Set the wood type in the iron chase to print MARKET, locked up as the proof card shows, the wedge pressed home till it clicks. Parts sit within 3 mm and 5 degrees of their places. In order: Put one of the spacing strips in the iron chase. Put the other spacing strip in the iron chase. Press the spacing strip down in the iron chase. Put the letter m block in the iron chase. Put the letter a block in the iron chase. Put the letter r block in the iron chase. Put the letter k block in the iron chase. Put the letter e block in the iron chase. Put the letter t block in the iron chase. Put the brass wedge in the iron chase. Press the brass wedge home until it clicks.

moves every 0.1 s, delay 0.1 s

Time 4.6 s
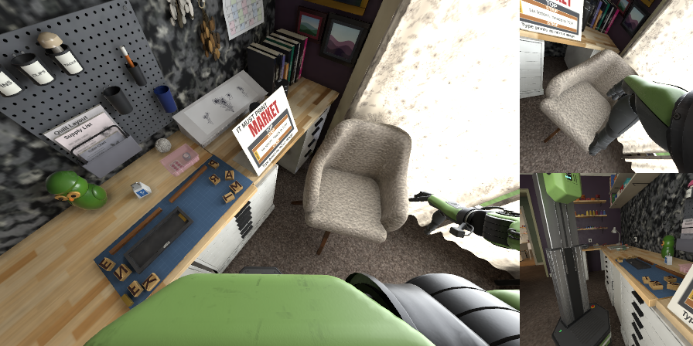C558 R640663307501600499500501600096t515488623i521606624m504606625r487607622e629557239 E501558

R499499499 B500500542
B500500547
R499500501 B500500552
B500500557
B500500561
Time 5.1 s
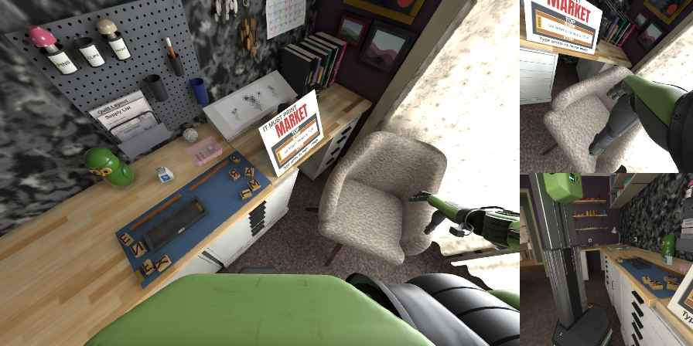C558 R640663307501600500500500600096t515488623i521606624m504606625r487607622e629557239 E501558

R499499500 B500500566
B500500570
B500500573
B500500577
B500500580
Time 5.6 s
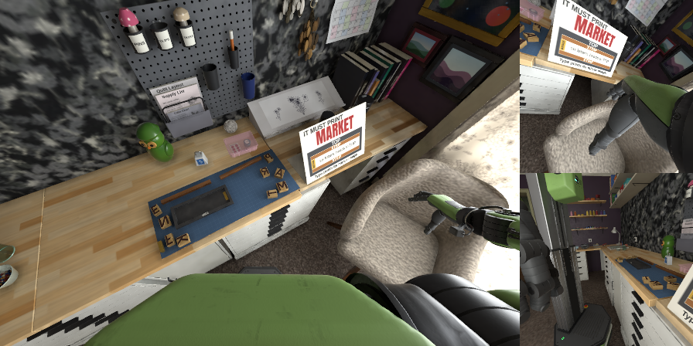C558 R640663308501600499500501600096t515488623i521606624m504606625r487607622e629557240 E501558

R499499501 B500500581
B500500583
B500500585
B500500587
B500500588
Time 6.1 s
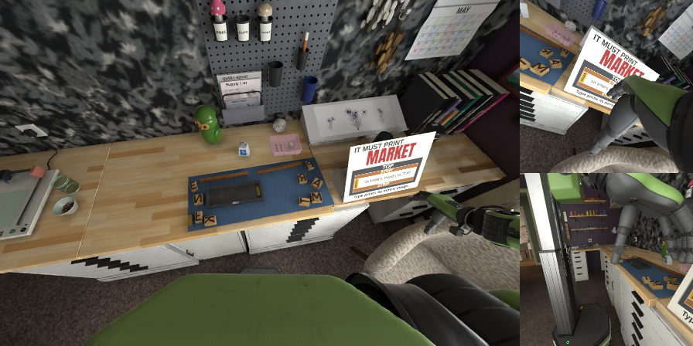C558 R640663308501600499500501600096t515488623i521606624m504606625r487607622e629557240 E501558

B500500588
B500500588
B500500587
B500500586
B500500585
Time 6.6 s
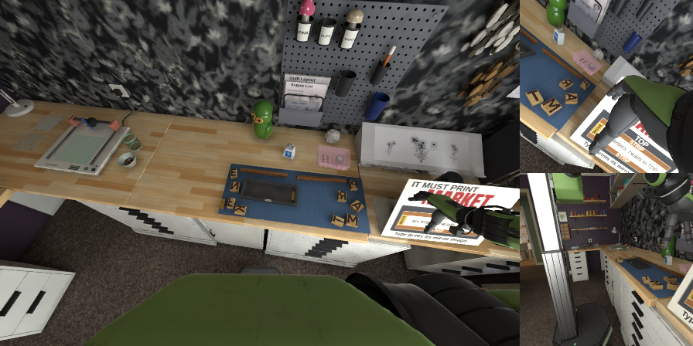C558 R640663308501600499500501600096t515488623i521606624m504606625r487607622e630557236 E501558

B500500582
B500500579
B500500577
B500500575
B500500572
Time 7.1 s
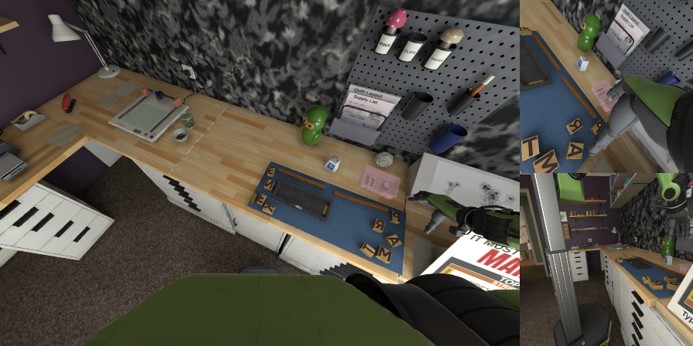C558 R640663308501600499500501600096t515488623i521606624m504606625r487607622e629557240 E501558

B500500568
R500500499 B500500563
B500500558
B500500553
B500500549
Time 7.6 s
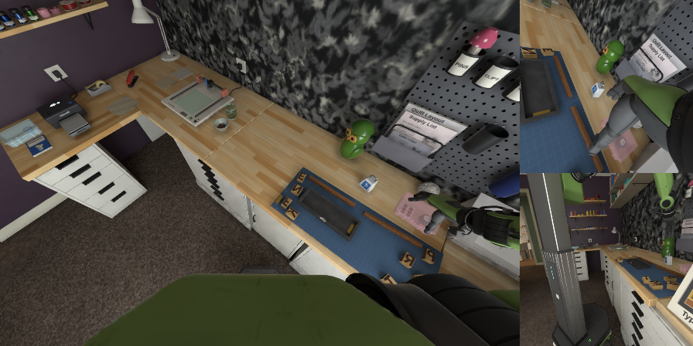C558 R640663308501600499500501600096t515488623i521606624m504606625r487607622e629557237 E501558

B500500544
B500500538
B500500532
R500500499 B500500527
B500500521
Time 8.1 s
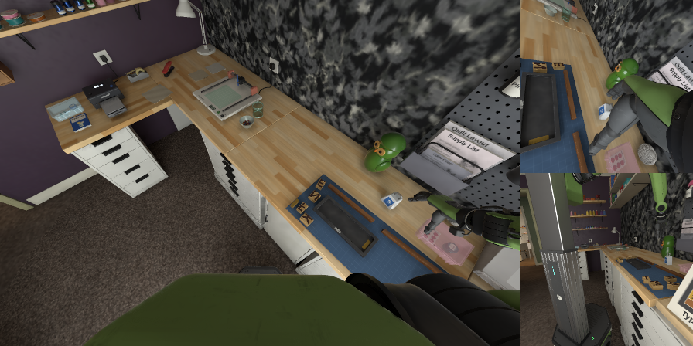C558 R640663307501600499500501600096t515488623i521606624m504606625r487607622e629557238 E501558

B500500515
R501500499 B500500509
hold
hold
hold
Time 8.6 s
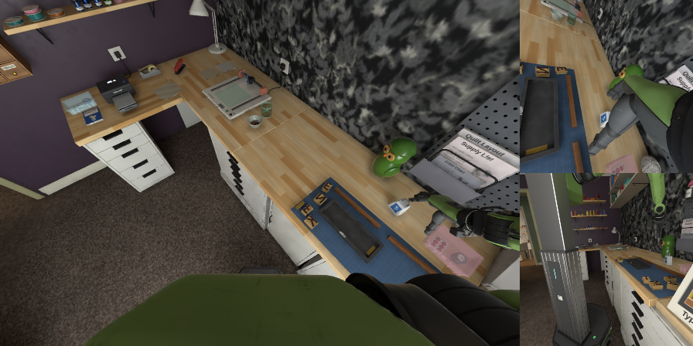C558 R640663307501600499500501600096t515488623i521606624m504606625r487607622e629557239 E501558

E496499
E478496
E447491
E413486
E386481
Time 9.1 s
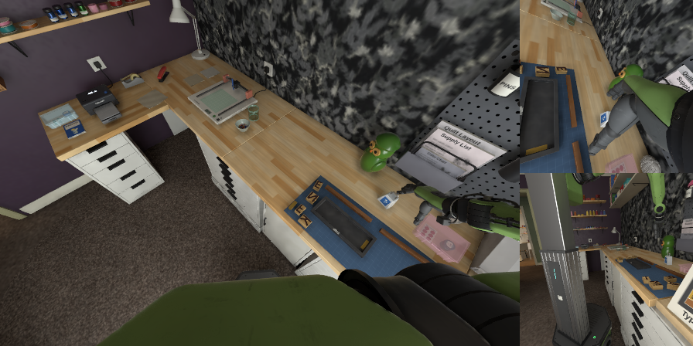C557 R625663330501600500482500598096t515488623i521606624m504606625r487607622e626558261 E491557

E372478
E374478
R499500500 E392482
E424487
hold
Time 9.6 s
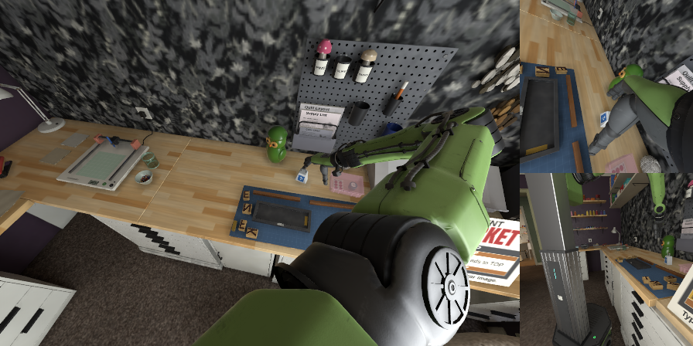C551 R547665381501600501429500571096t515488623i521606624m504606625r487607622e587560326 E456551

hold
hold
hold
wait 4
Ri501500500r500492501
Ri502500500m501500500r500462496
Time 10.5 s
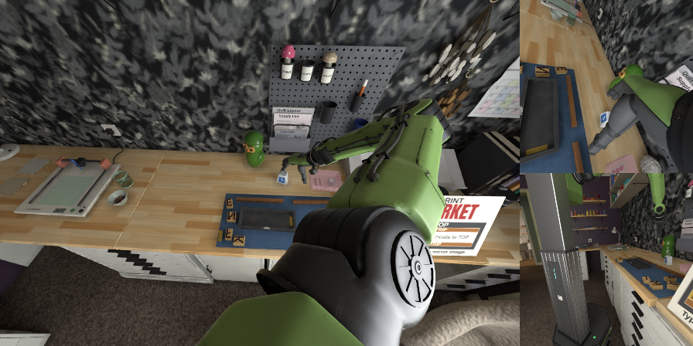C550 R537665384501600501425500566096t515488623i521606624m504606625r487606622e581560331 E452550

Rm502500500r502437471
Ri502500500m502500500r502447450
Rr503474454
Rr501496474
hold
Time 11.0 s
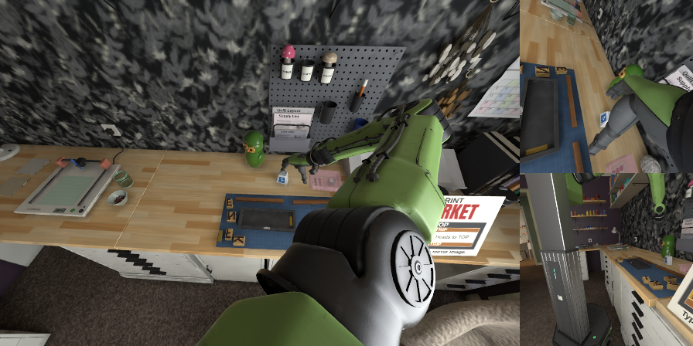C550 R537665384501600501425500566096t515488623i524605624m506606625r490539573e581560331 E452550

Rr500501496
R502501500500501500500t500508501i500489501m500492500
R506503500500504500500t500512501i500485501m500488500
R511505501499508500500t500512501i500487500m500488500
R516506502499511500500t500512500i500489500m500488500
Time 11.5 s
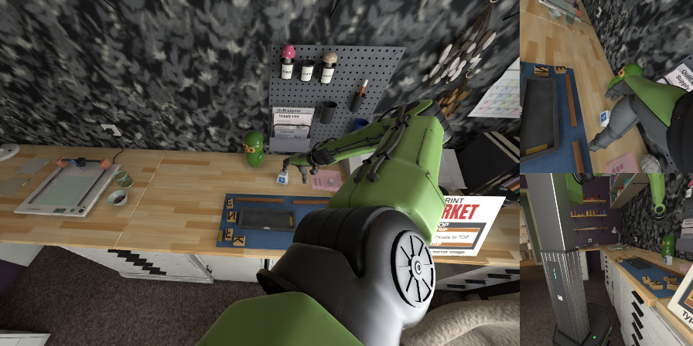C550 R540667384501600500429501570079t515499624i524591625m506595625r490541566e582561330 E452550

R519508502499513499500t500513500i500488500m500488500
R521508502499514499500t500512500i500488500m500488500
R522508502499514500500t500512500i500495500m500488500
R521508501500514500500t500504500i500495500m500495500
R521507500500514499500t500503500i500497500m500495500
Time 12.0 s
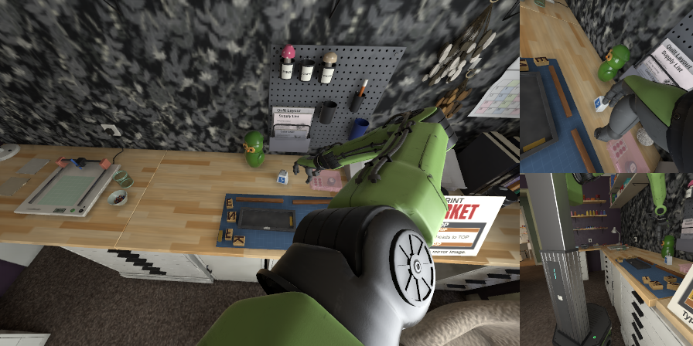C550 R550671386501600498449502586047t515516624i524578625m506578625r490541566e585564327 E452550

R521507500500514499500t500498500i500499500m500499500
R521507500500514500500t500509499i499496499m500494499r500500499
R522507499500514500500t500503500i500499500m500499500
R522506498500514500500t500509499i500495500m500495499r500500499
R523506498501514499500t500498500i500502500m500502500r500500501
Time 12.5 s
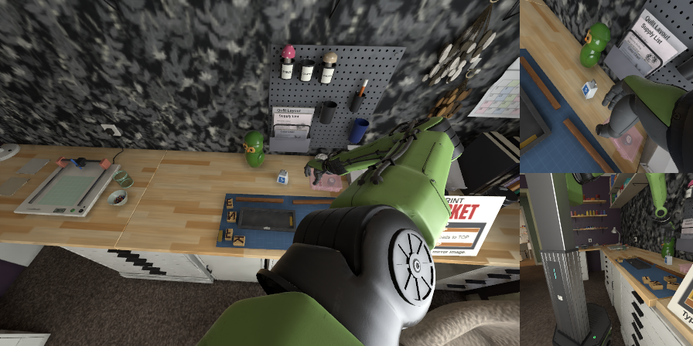C550 R562675386501600498473503596038t515521624i524573625m506574625r490541566e587566324 E452550

R524506497501514499500i500502500r500500501
R524506497501514500500
R521505497501512500500
R517504497501509500500
R511502498501506499500
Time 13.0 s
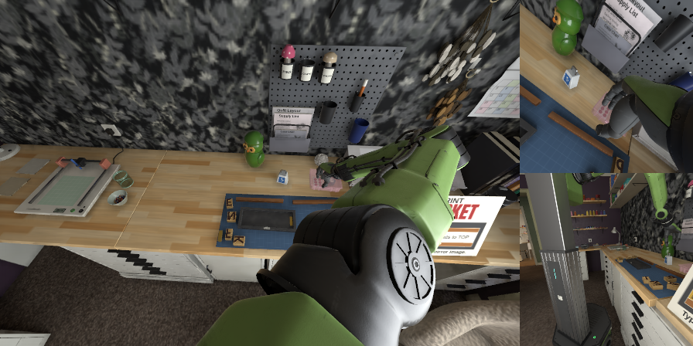C550 R573677386501600499494501600042t515519624i524575625m506576625r490541566e590569320 E452550

hold
hold
hold
hold
R500502500
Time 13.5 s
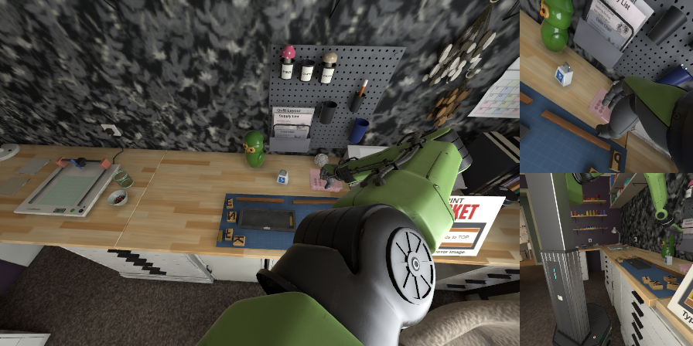C550 R575678386502600500498500600042t515519624i524575625m506576625r490541566e590569320 E452550

R500507500e500507500
R500513500e500514500
R500520500e501521497
R500526500e503529494
R500529500e504533492
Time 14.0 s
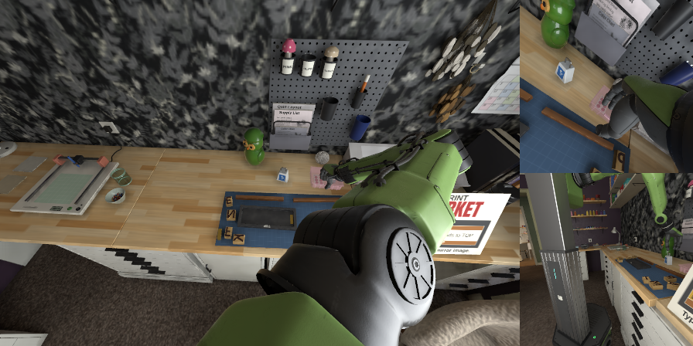C550 R575679385501600500497500600042t515519624i524575625m506576625r490541566e591569319 E452550

R499526501e502528496
R499524501e500524499
R499523502e500522500
R499525501e501525498
R499524501e500523500
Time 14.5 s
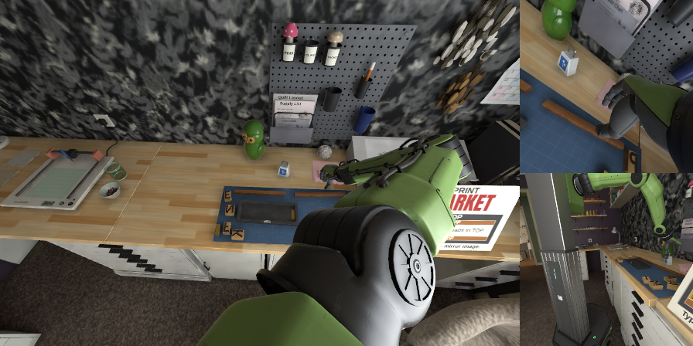C550 R575679385501600501497499600042t515519624i524575625m506576625r490541566e591572318 E452550

R500524501e500523500
R500522501e499520502
R499517501e496513508
R499509501e496505507
Re498501503
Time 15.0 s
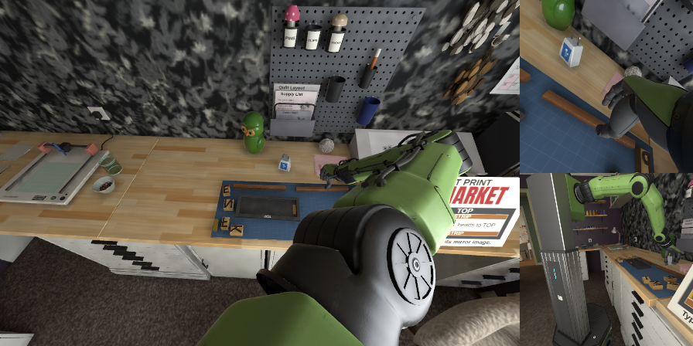C550 R575678386502600500498501600042t515519624i524575625m506576625r490541566e590569320 E452550

hold
hold
hold
hold
hold
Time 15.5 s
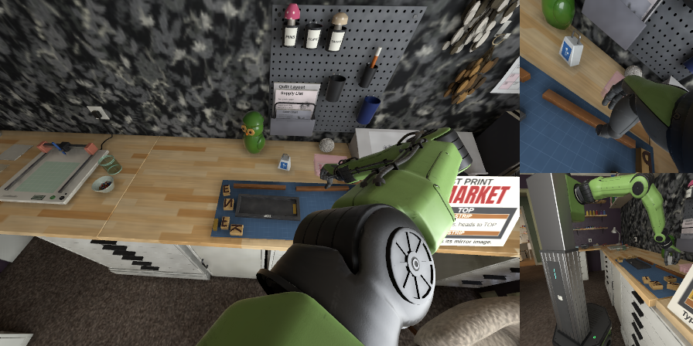C550 R575678386502600500498501600042t515519624i524575625m506576625r490541566e590569320 E452550

R500501500
hold
R500501500
R499502500
R499503500e499502501
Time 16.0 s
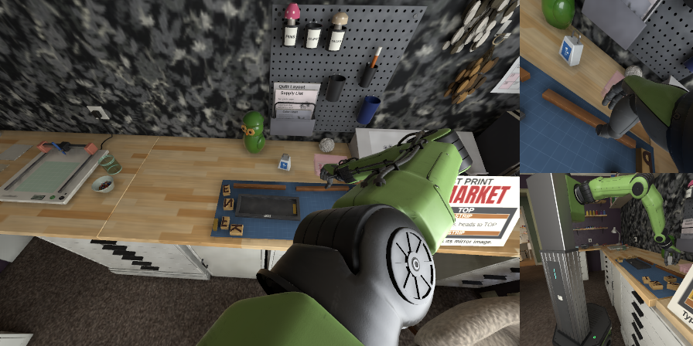C550 R575678386502600500498500600042t515519624i524575625m506576625r490541566e590569320 E452550

R500503500e499502501
R500503500e500503501
R500503500e500503500
R500504500e500504500
R500504500e500504500
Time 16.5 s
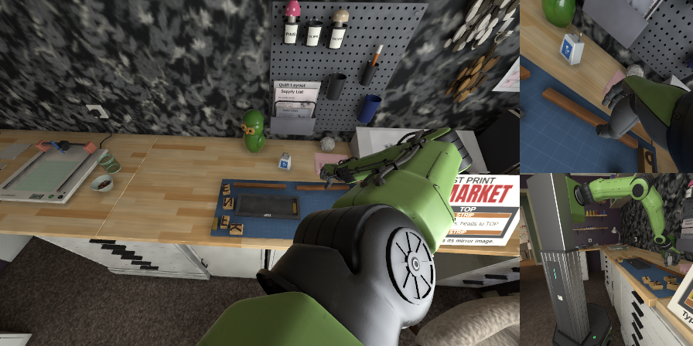C550 R575678386502600500498500600042t515519624i524575625m506576625r490541566e590569320 E452550

R500504500e500504500
R500504499e500504500
R500505499e500505500
R500505500e500505500
R500505500e500506500
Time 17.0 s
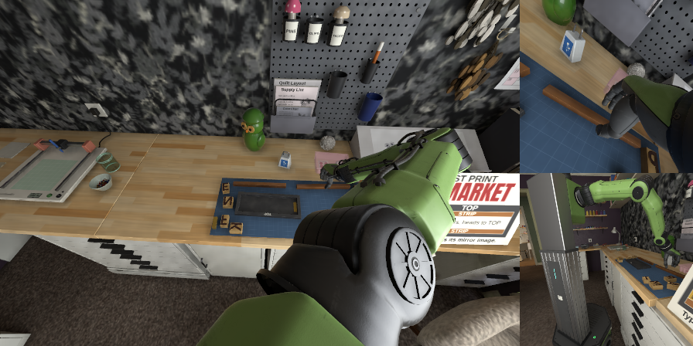C550 R575678386502600500498500600042t515519624i524575625m506576625r490541566e590569320 E452550

R499505500e500505500
R499505500e500505500
R500505500e500505500
R500505500e500505500
R500505499e500505500
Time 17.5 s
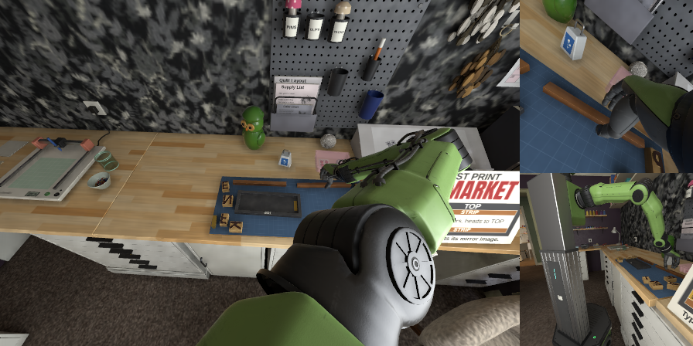C550 R575678386502600500498500600042t515519624i524575625m506576625r490541566e590569320 E452550

R500505499e500505500
R500505500e500505500
R500504500e500505500
R500504500e500504500
R500503500e500504500
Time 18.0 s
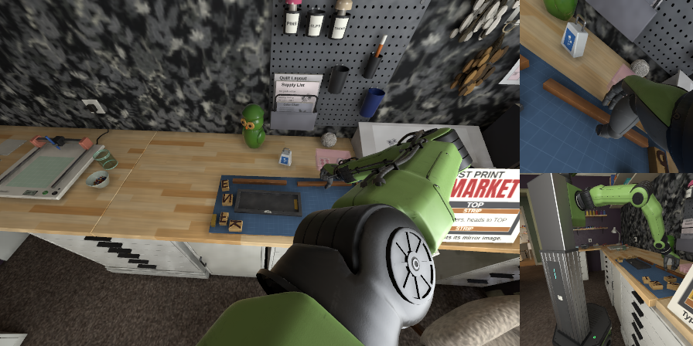C550 R575678386502600500498500600042t515519624i524575625m506576625r490541566e590569320 E452550

R500503500e500504500
R499503500e500503500
R499503500e500503500
R500502500e500502500
R500501500e500501500
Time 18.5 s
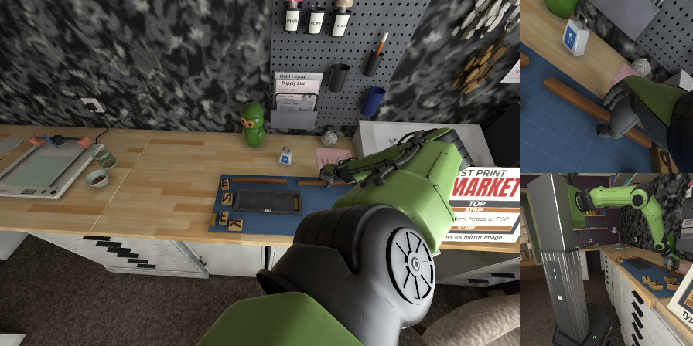C550 R575678386502600500498500600042t515519624i524575625m506576625r490541566e590569320 E452550

R500501499e500501500
Re500501500
hold
R500500500
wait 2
Rt500505500i500495500m500496500
hold
Ri500495500m500496500
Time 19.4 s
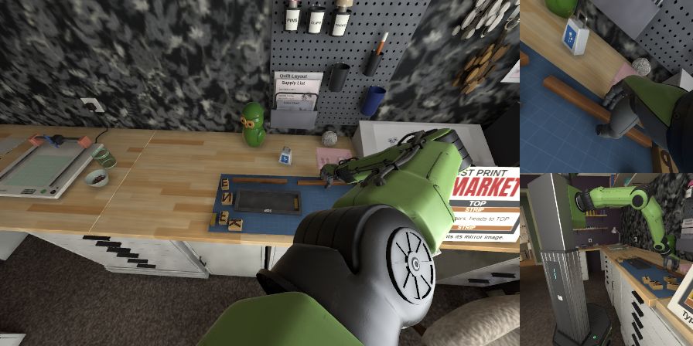C550 R575678386502600500498500600037t515521624i524573625m506574625r490541566e590569320 E452550

Rt500503500i500495500m500496500
Rt500503500i500495500m500496500
Ri500495500m500496500
Rt500503500i500495500m500496500
Rt500503500i500495500m500496500
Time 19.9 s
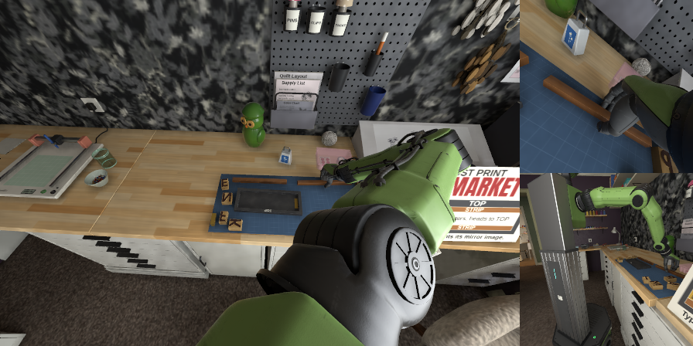C550 R575678386502600500498500600026t515526624i524565625m506567625r490541566e590569320 E452550

Rt500503500i500495500m500496500
Rt500504500i500501500m500496500
Rt500504500i500502500m500496500
Rt500504500m500496500
Rt500498500m500496500
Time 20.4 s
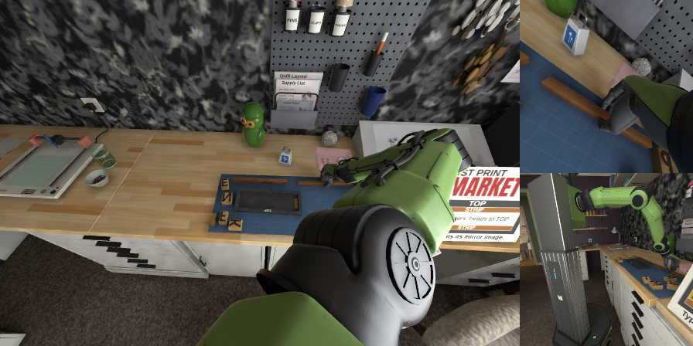C550 R575678386502600500498500600018t515529624i524563625m506560626r490541566e590569320 E452550

Rt500503499i500497499m500499499r500500499
Rt500509497i499494498m500497498r500500497
Rt501516496i499493498m500495498
Rt501513496m500494497r500500497
Rr500500497
Ri499494498r500500497
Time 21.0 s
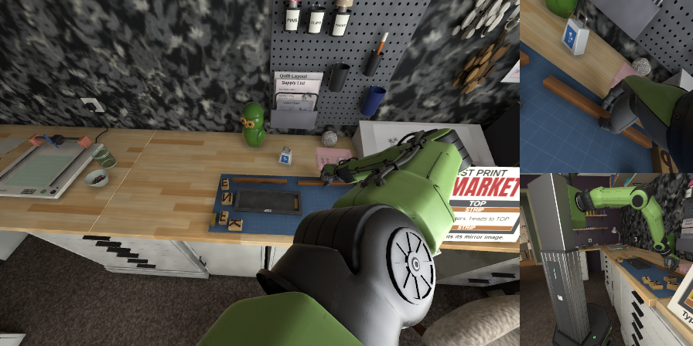C550 R575678386502600500498500600014t515532624i524561625m506561625r490541562e590569320 E452550

Rt501511497r500500497
Rr500500497
R500498500
R500492500r500501497e500492501
R499483500e500484500
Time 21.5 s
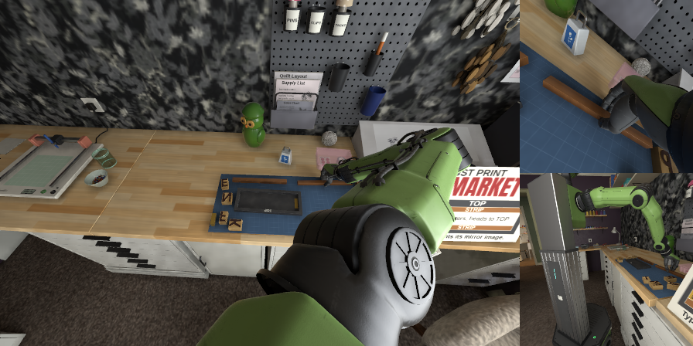C550 R575678386502600499498501600014t515532624i523561625m506561624r490541558e590569320 E452550

R500476499e498475503
R500472498r500501499e496470506
R500471499e496470507
R500474499e498474504
R500479498501500501500e503482496
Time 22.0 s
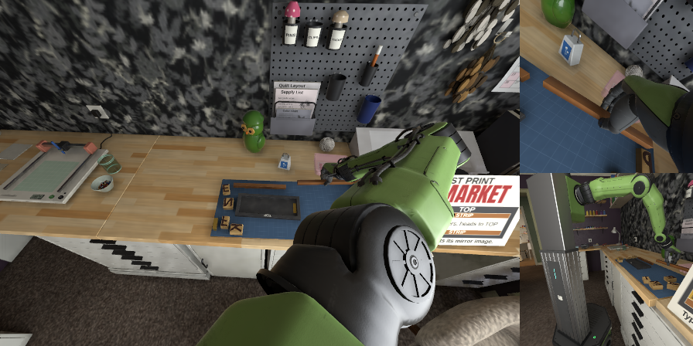C550 R575677386502600498498502600014t515532624i523561625m506561624r490542556e589567322 E452550

R500487498e505492493
hold
hold
hold
hold
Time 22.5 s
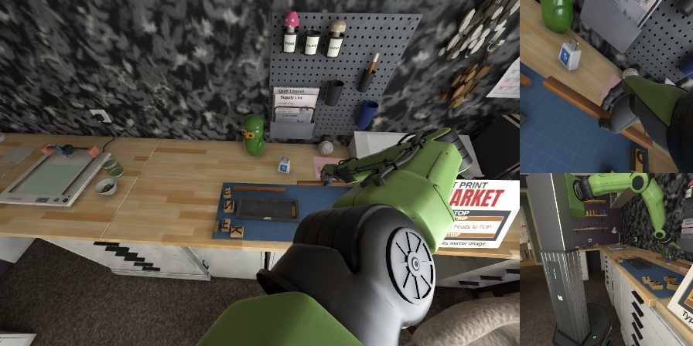C550 R575678386501600499498501600014t515532624i523561625m506561624r490542556e590569320 E452550

R500500499
R497502497501500500500
R492504494502501500500
R486507491502501500500
R481509488503501499500
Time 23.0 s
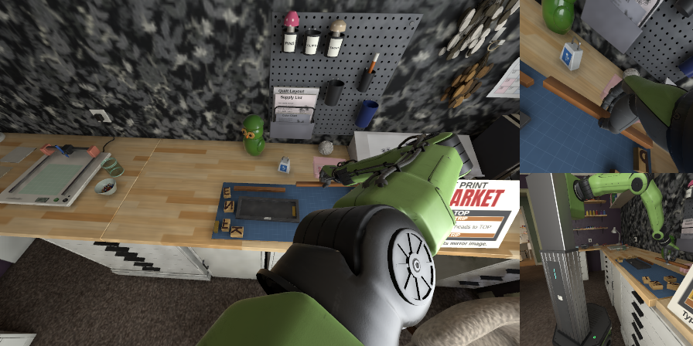C550 R572680383501600501499499600014t515532624i523561625m506561624r490542556e591572317 E452550

R478509487503502499500
R477507487502502500500
R476505487502502500500
R476505488502502499500
R475504488
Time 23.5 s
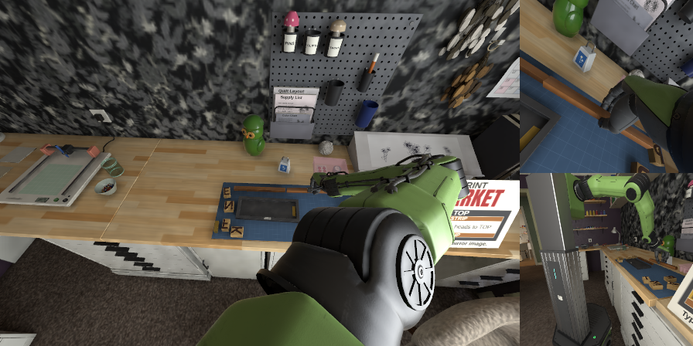C550 R560684377503600506503494600014t515532624i523561625m506561624r490542556e593581310 E452550

R474503488501501500500
R473501487501502500500
R473500487
R473499487500501500500
R473498488
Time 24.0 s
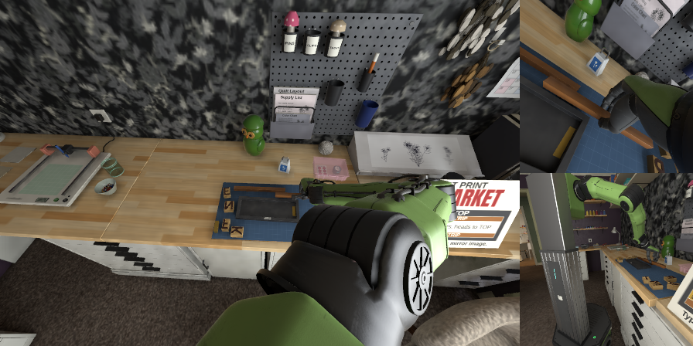C550 R546684371504600507505493600014t515532624i523561625m506561624r490542556e592592304 E452550

R473497488499501500500
R474497488
R474495488
R474493488499500501500
R474493489
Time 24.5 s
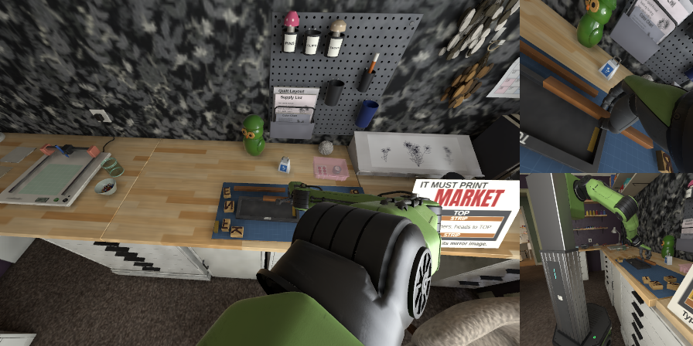C550 R532682364503600505506494600014t515532624i523561625m506561624r490542556e588601299 E452550

R475494489498500500500
R474492489
R475490488498500501500
R476489488
R476489488498500501500
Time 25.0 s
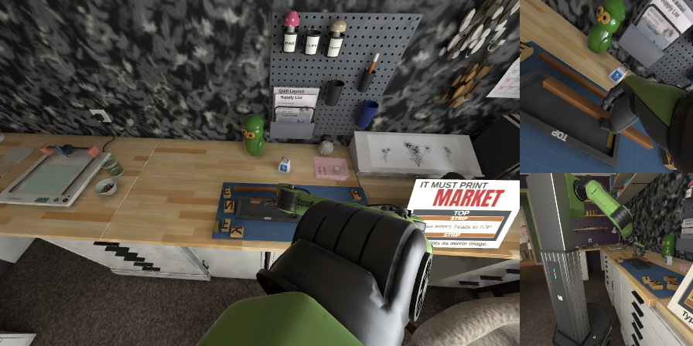C550 R519677359503600503506497600014t515532624i523561625m506561624r490542556e582610295 E452550

R476487488498499501500
R477486488498499501500
R482488491
R487491493
R493496496499500500500
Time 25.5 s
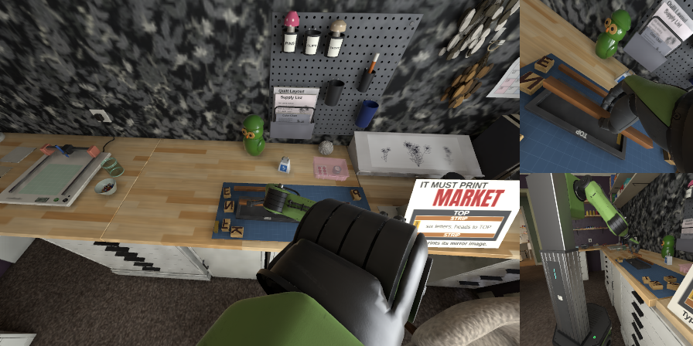C550 R508671353501600500505500600014t515532624i523561625m506561624r490542556e576616293 E452550

R497499498
hold
hold
R500502500
R500508500e501508500
R500517500e501517500
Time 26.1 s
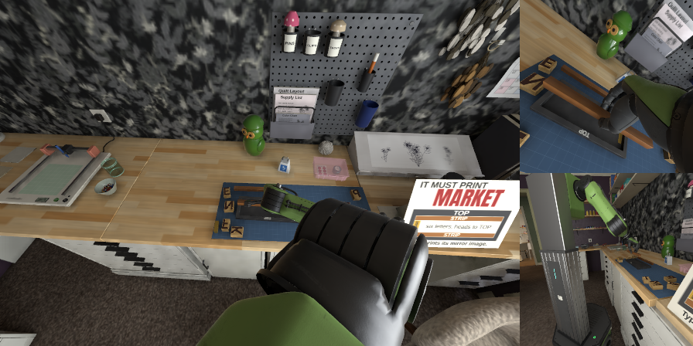C550 R508671353501600500506500600014t515532624i523561625m506561624r490542556e575617293 E452550

R500524500e500523499
R499527500e499524498
R499525499e499524499
R499523499e500523499
R500520499e501521501
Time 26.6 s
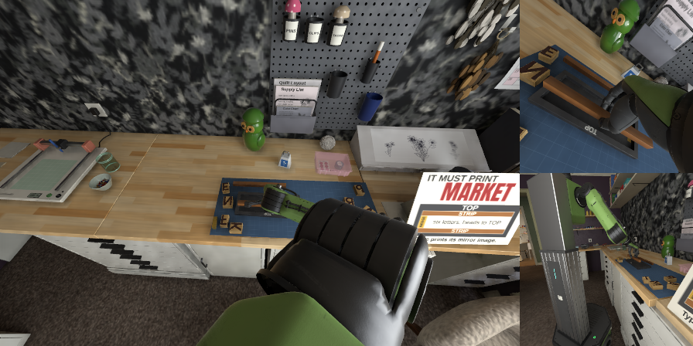C550 R508672353501600499505501600014t515532624i523561625m506561624r490542556e575619292 E452550

R500513500e501517502
hold
hold
hold
hold
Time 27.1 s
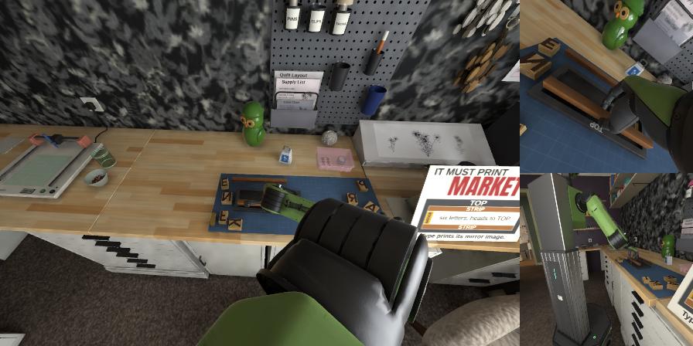C550 R508671353502600500506500600014t515532624i523561625m506561624r490542556e575617293 E452550

hold
R499500500500499501500
R499500499
hold
hold
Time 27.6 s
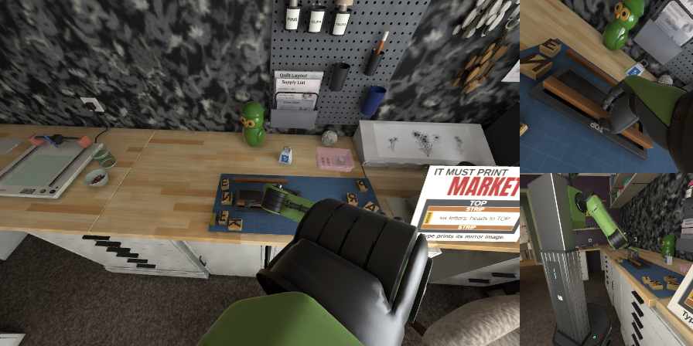C550 R507671353501600500505500600014t515532624i523561625m506561624r490542556e576617293 E452550

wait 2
R500501500
R500502500
R500503500e501503501
R500503500e501505502
R500503500e501506502
R500504500e501505501
